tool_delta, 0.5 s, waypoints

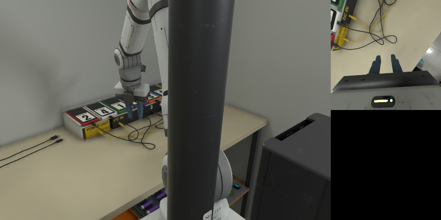R -107 440 892, 4 99 16, 96 0 -26, 28. Base. Camera 600, 0 43 90, 100 0 0

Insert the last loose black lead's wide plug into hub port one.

R464307522495500527500 B502500501
